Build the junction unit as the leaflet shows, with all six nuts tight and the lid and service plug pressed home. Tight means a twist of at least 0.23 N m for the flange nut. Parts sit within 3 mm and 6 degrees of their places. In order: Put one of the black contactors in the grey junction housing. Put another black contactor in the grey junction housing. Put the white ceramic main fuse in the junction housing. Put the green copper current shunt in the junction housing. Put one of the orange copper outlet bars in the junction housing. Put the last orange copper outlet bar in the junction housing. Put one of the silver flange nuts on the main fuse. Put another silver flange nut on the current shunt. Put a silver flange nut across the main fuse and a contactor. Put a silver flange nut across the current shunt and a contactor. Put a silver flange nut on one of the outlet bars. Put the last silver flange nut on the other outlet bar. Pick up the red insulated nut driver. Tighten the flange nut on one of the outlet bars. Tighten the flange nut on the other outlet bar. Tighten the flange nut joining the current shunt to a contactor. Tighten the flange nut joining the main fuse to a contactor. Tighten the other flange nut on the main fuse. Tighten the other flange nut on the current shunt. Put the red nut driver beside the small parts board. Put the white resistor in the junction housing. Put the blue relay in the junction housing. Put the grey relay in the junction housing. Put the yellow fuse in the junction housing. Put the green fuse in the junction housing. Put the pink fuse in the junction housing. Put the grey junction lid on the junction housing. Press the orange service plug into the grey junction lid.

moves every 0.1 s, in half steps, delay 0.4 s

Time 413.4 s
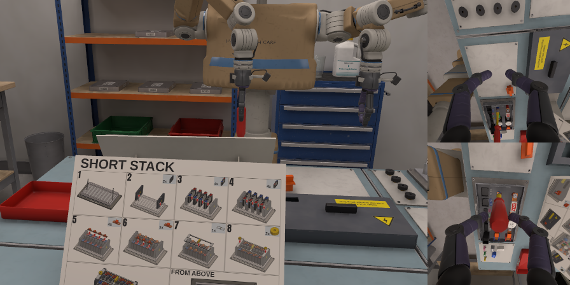C519 R521577557500600500491500400038t500473646i500527646e483470580 L614576538500600500486500401024t500520646i500480646e655488566

Rt500518494i500477491
Rt500529487i500462480
R499496502500506500500t500531484i500457474
R499496502500518500500i500457474
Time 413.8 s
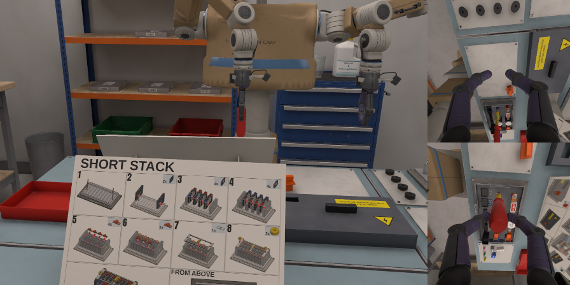C519 R522577557500600500491500400027t500477646i500521646e483470580 L614576538500600500486500401024t500520646i500480646e655488566

R499498504500546500500
R499498504500582500500
R497498503500608500500
R497498503500618500500
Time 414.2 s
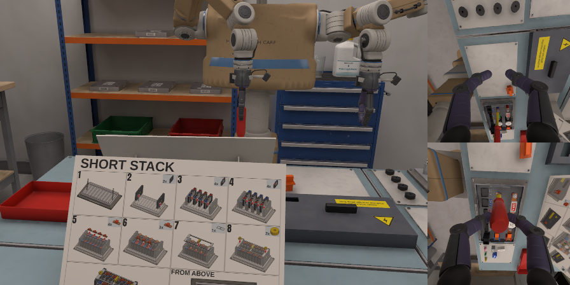C519 R522577557500600500485500401023t500481645i500520646e483470580 L614576538500600500486500401024t500520646i500480646e655488566

R499498504500618500500
R499498504500618500500e492518491
R499498504500620500500
R497496503500616500500
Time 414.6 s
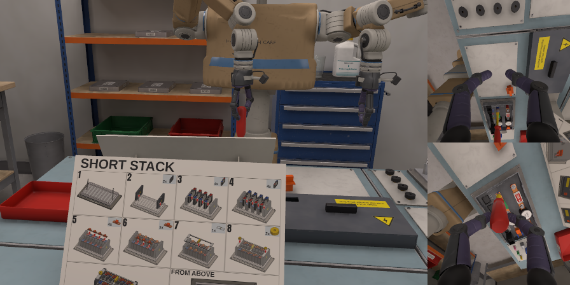C519 R522577557500600500424500435023t500481645i500520646e480474577 L614576538500600500486500401024t500520646i500480646e655488567

R497498503500618500500
R497498503500618500500
R497498503499618502500
R500498503499616502500
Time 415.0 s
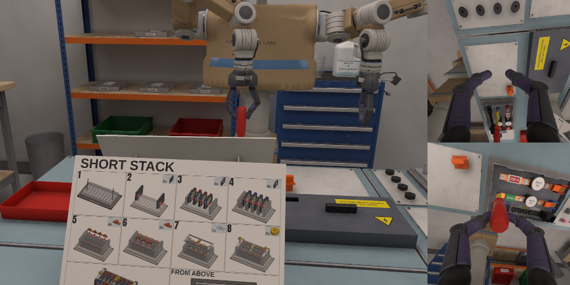C519 R522577557500600500402500517023t500481645i500520646e477478575 L614576538500600500486500401024t500520646i500480646e655489567

R500498503500620500500e496518492
R497498503500616500500
R497498503500618500500
R499496504500616500500
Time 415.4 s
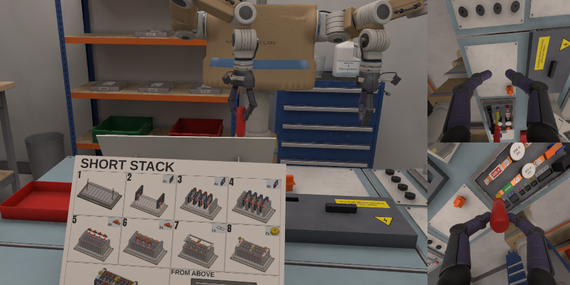C519 R522578557499600500451500587023t500481645i500520646e475483572 L614576538500600500486500401024t500520646i500480646e655489567

R499496504500618500500e501504498
R497498503500616500500
R497496503500590500500e502498501
R497496503500546500500
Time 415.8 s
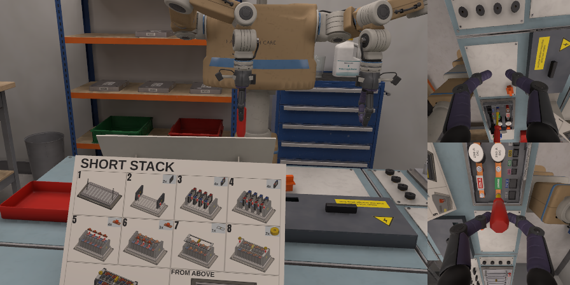C519 R522578557500600501536499593023t500481645i500520646e473488571 L614576538500600500486500401024t500520646i500480646e655489567

hold
hold
hold
R497496503500536500500
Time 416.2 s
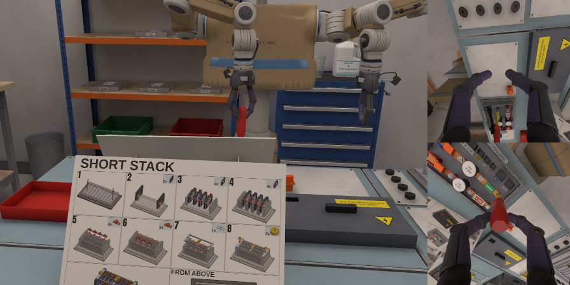C519 R522578557500600501584500554023t500481645i500520646e473487571 L614576538500600500486500401024t500520646i500480646e655489567

R497496503500574500500e503498500
R499496502500588500500
R500496503499586502500e501504498
R497496503499586502500e503496503
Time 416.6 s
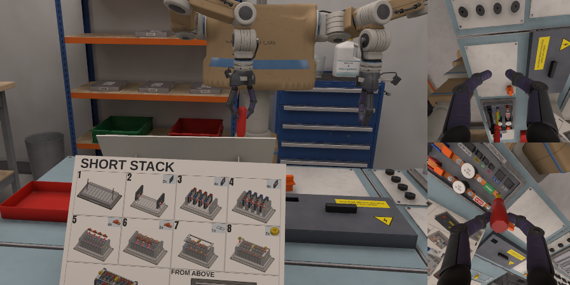C519 R522578557500600501586500551023t500481645i500520646e473487571 L614576538500600500486500401024t500520646i500480646e655489567

R499496504500584500500
R497496503500578500500e497506497
R497496503500574500500e500498500
R499496504498570499500e503492503
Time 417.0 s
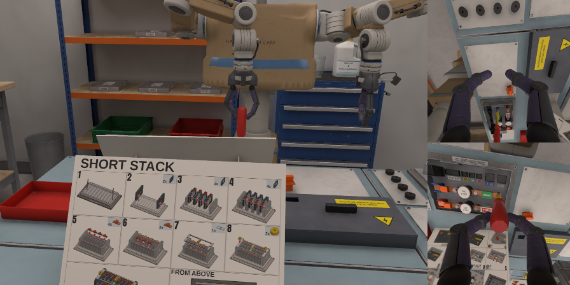C519 R522578557500600500598500482023t500481645i500520646e474487571 L614576538500600500486500401024t500520646i500480646e655489567

R499496504500564500500
R499496502500560500500
R499496502500552500500
R497496503500534500500
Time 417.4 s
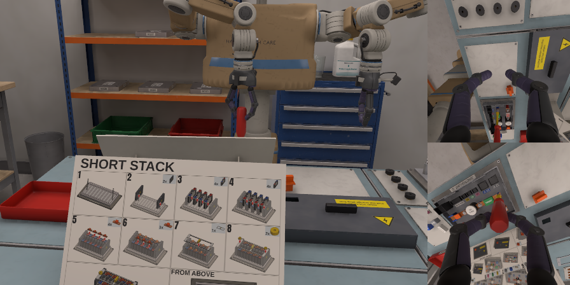C519 R522578557500600500576500434023t500481645i500520646e473487571 L614576538500600500486500401024t500520646i500480646e655489567

R499496504500516500500
hold
hold
R499496502500476500500
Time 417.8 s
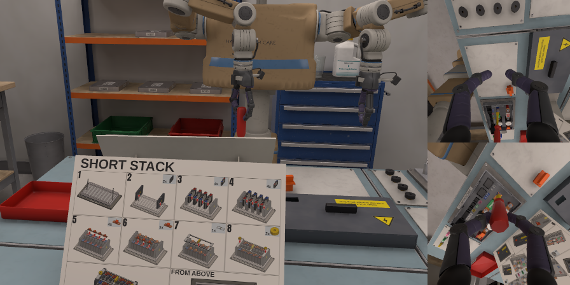C519 R521578557501600500551500414023t500481645i500520646e473488570 L614576538500600500486500401024t500520646i500480646e655489567

R499496502500450500500
R497496503500464500500e505490504
hold
R497498503
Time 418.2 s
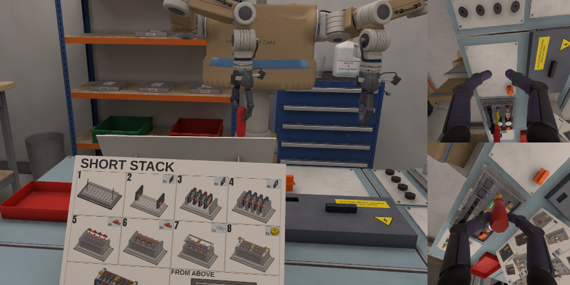C519 R522578557500600500557500418023t500481645i500520646e473488570 L614576538500600500486500401024t500520646i500480646e655489567

R497498503500500500500
hold
hold
Rt500523490i500465483
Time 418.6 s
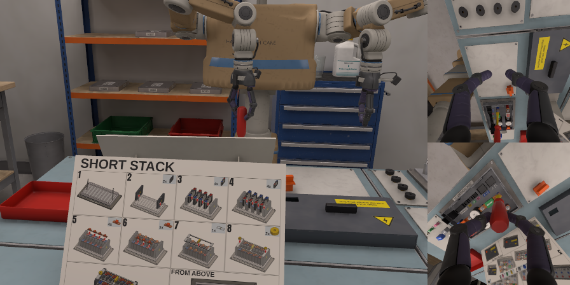C519 R522578557500600500570500428023t500481645i500520646e473487571 L614576538500600500486500401024t500520646i500480646e655489567

Rt500508497i500487496
Rt500499500i500501500
Rt500497500i500503500
R497498503500498500500t500496500i500505500
Rt500494500i500505500
R497498503500490500500
R497496503500474500500
R497496503500438500500
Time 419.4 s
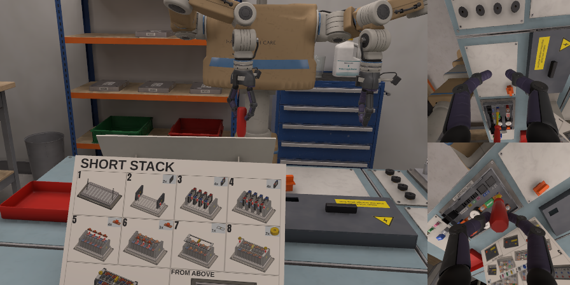C519 R522578557500600500570500429028t500478645i500523646e473487571 L614576538500600500486500401024t500520646i500480646e655489567

R499498504500402500500
R497498503498388499500e511478509
R499498502498384499500
R497496503500384500500
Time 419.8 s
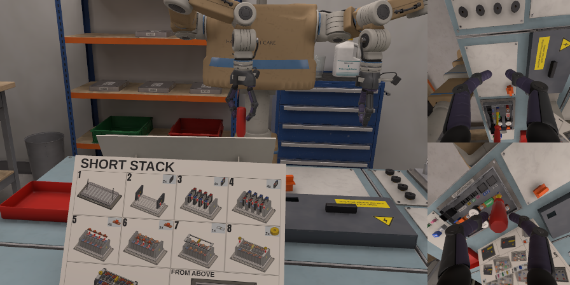C519 R522577557500600500580500441038t500473646i500527646e474486571 L614576538500600500486500401024t500520646i500480646e655489567

R497498503500384500500
R499498502500382500500e517478511
R497498503500384500500
R497496503500386500500
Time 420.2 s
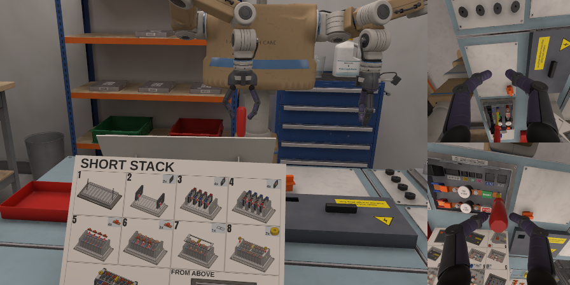C519 R522578557500600500600500509038t500473646i500527646e475482573 L614576538500600500486500401024t500520646i500480646e655489567

R497496503500384500500
R497496503500384500500e518480513
R497498503500386500500
R497498503500386500500e509492508
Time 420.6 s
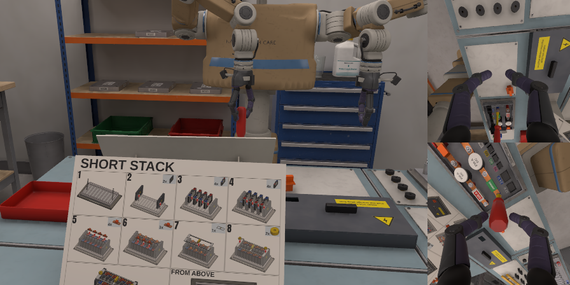C519 R522578557500600500549500587038t500473646i500527646e478477576 L614576538500600500486500401024t500520646i500480646e655489567

R499498502501390498500
R499496502500430500500
R497496503498476499500
hold
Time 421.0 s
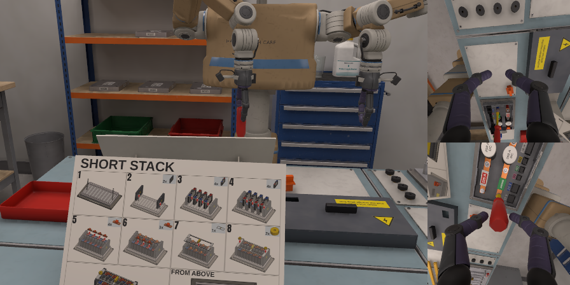C519 R522578557499600500466499594038t500473646i500527646e481473578 L614576538500600500486500401024t500520646i500480646e655489567

hold
R499498502500500500500t500505500i500494500
Rt500502500i500496499
R499498504t500512497i500481494
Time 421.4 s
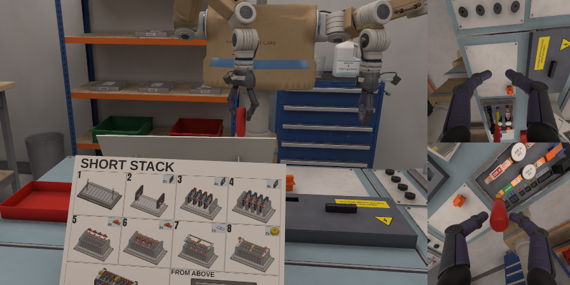C519 R522577557500600500430500572038t500473646i500527646e482472579 L614576538500600500486500401024t500520646i500480646e655489567

Rt500504500i500495500
Rt500500501i500501501
Rt500510497i500486496
Rt500521491i500469485
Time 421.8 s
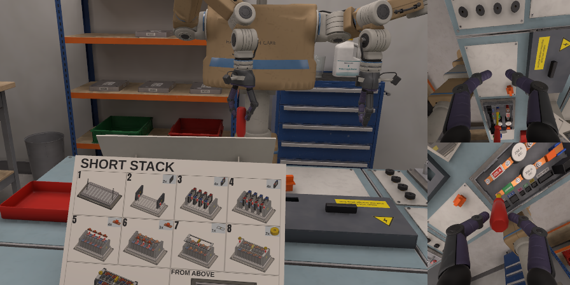C519 R522577557500600500430500572031t500476645i500523646e482472579 L614576538500600500486500401024t500520646i500480646e655489567

Rt500529485i500458475
Ri500460476
Rt500530485i500459475
Rt500529486
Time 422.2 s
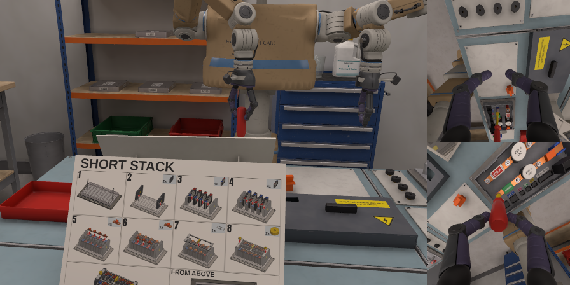C519 R522577557500600500430500572024t500479645i500519646e482472579 L614576538500600500486500401024t500520646i500480646e655489567

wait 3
R499494502
R499490502
R497486503
R497480503
R497478503
R497482503
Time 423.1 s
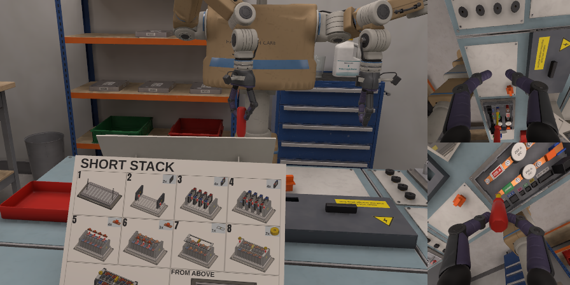C519 R522577557500600500430500572023t500480645i500519645e482472579 L614576538500600500486500401024t500520646i500480646e655489567

hold
hold
hold
R493476502500502500500
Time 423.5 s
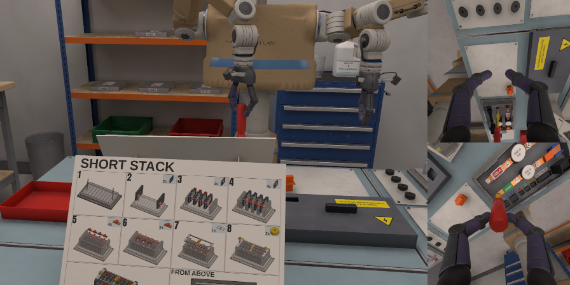C519 R522574557500600500430500572023t500480645i500519645e481470580 L614576538500600500486500401024t500520646i500480646e655489567

R482458503500508500500
R445466506500528500500
R407484506500548500500
R381494502500560500500
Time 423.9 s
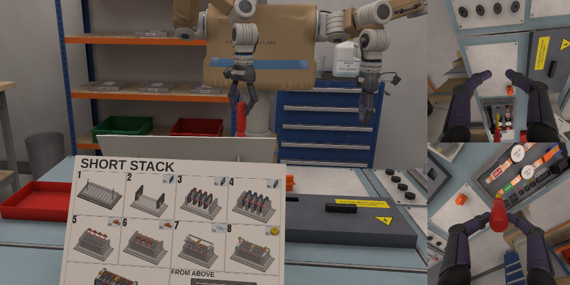C519 R521572557499600500431500572023t500480645i500519645e480469581 L614576538500600500486500401024t500520646i500480646e655489567

R372496503500564500500
R374498504502564501500e391516516
R376498506502566501500e388530519
R376498506502566501500e389538527
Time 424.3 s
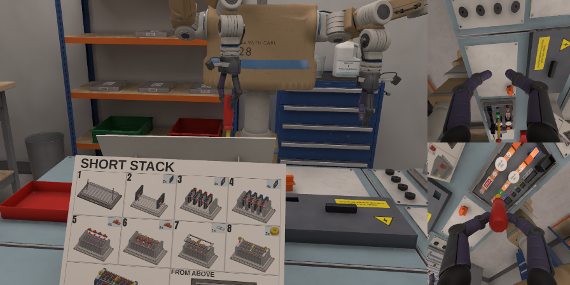C519 R504567558500600500456500590023t500480645i500519645e464466583 L614576538500600500486500401024t500520646i500480646e655489567

R374498504502564501500e397542536
R374498504502564501500
R372496503500566503500
R375496503500564503500
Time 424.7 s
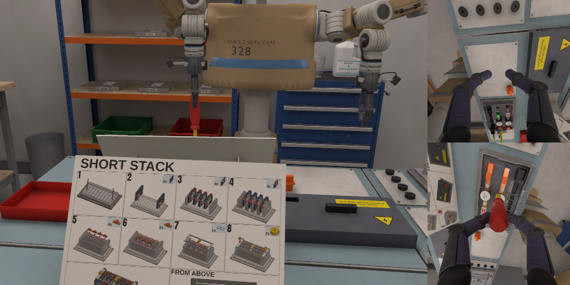C519 R477567558500600500504500600023t500480645i500519645e439471589 L614576538500600500486500401024t500520646i500480646e655489567

R375498503499564502500
R378500503496560502500
R381506502494554501500e461524543
R387514502493546499500e463532542
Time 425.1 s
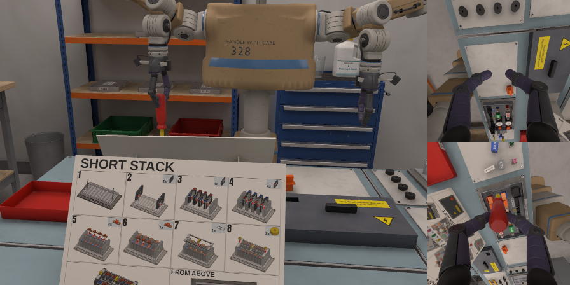C519 R450568559501600501550499586023t500480645i500519645e421478601 L613576538500600500486500401024t500520646i500480646e655489567

R387518502488542498500e463546542
R390522504487538497500
R391522503486536498500
R392522501486536498500e477548530
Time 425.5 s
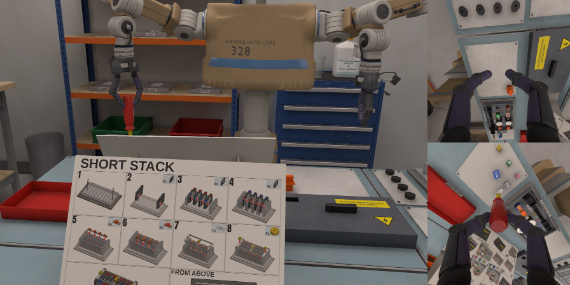C519 R427569559502600498579500562023t500480645i500519645e413482610 L613576538500600500486500401024t500520646i500480646e655489567

R392524501486536498500e482550522
R391524503486536498500e488540514
R392524501484536497500e493534505
R402524502486532498500e498528493
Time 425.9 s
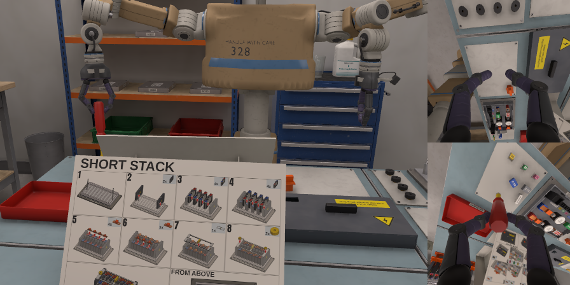C519 R400576560504599487594501534023t500480645i500519645e404495621 L613576538500600500486500401024t500520646i500480646e655489567

R418526502487528500500e502526486
R450530500492518501500e502522486
R480530499e500522487
R497514497e499512492
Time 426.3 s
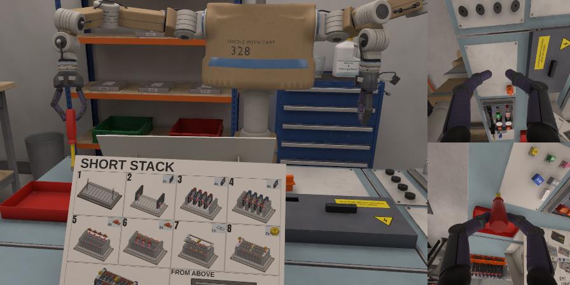C519 R377583561503597477600499508023t500480645i500519645e402503623 L613576538500600500486500401024t500520646i500480646e655489567

hold
hold
R504496501499500502500
hold
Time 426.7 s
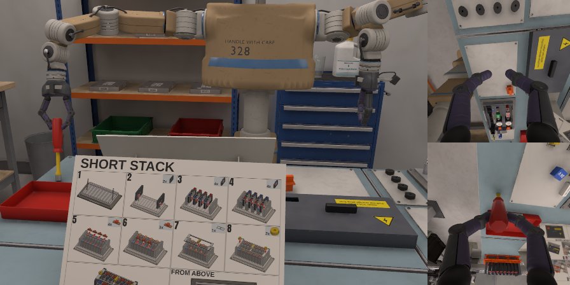C519 R370589561501596473600499500023t500480645i500519645e402507622 L613576538500600500486500401024t500520646i500480646e655489567

hold
hold
hold
R504494501
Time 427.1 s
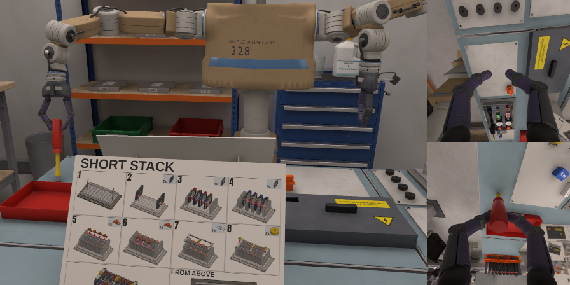C519 R370589561500596473600500500023t500480645i500519645e402507622 L613576538500600500486500401024t500520646i500480646e655489567

R507494501
hold
R504494501
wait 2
R504504524
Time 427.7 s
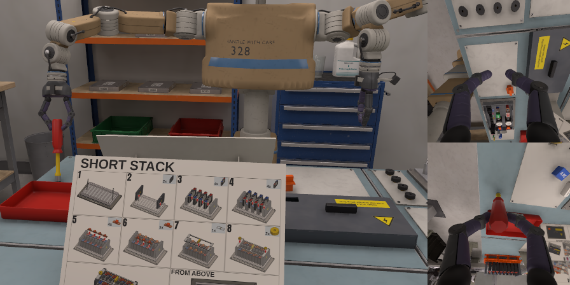C519 R371589560500596473600500500023t500480645i500519645e402507622 L613576538500600500486500401024t500520646i500480646e655489567

R504514545t500523490i500465481
R503522562503500500500t500518493i500470486
R501532571508500499500t500515495i500475489
R501542571513500500500t500513496i500478491
R503550565516500500500t500512496i500480492
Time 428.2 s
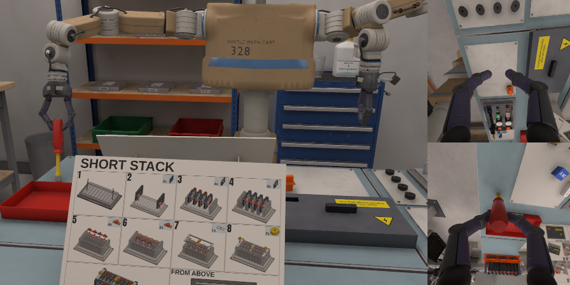C519 R371590563500596473600500500023t500480645i500519645e401508627 L613576538500600500486500401024t500520646i500480646e655489567

R503556559518500500500t500511497i500482493
R502560554518500500500t500511497i500483494
R500564550518500500500t500510497i500484494
R503564544517500501500i500485495
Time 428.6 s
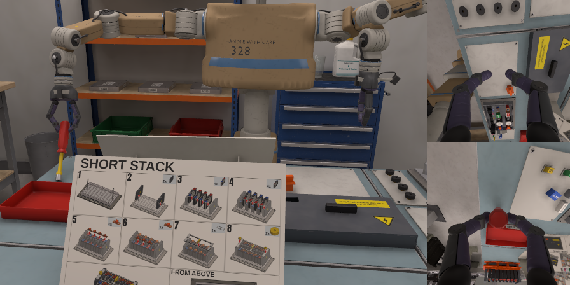C519 R371598577500598479600500500024t500479645i500519645e400511635 L613576539500600500486500401024t500520646i500480646e655489566

R502562535516500500500t500510497i500486495
R504556527513500500500
R503546518509500502500
R503534513504500501500i500487495
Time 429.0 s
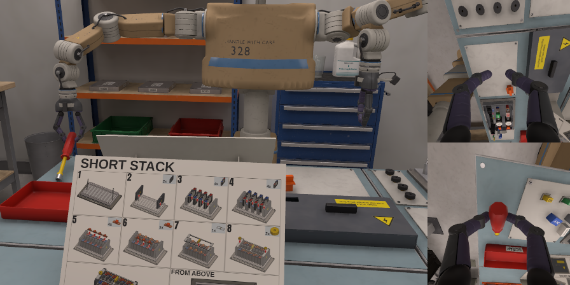C519 R371612588500600492600500500024t500478646i500519645e400514631 L613576538500600500486500401024t500520646i500480646e655489567

R504526508
R502520507
R502510504
hold
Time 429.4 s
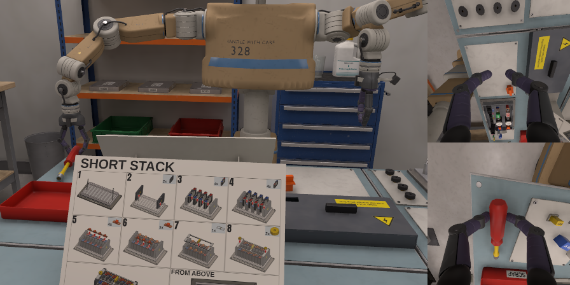C519 R371624593500600500600500500025t500478646i500519645e402520624 L613576538500600500486500401024t500520646i500480646e655489567

hold
R503498500t500507498i500490497
Rt500502499i500497499
Rt500499500i500501500
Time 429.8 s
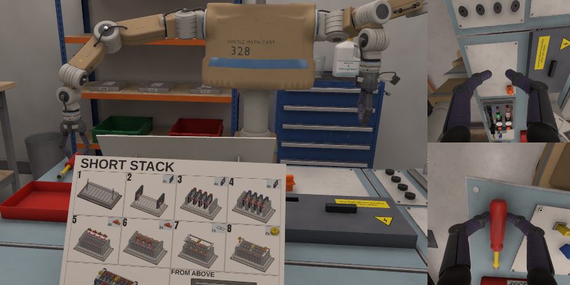C519 R371628594501600500600499500024t500478646i500519645e402522623 L613576538500600500486500401024t500520646i500480646e655489567

Rt500497500i500503500
Rt500495500i500505500
Rt500493500i500508501
Rt500496500
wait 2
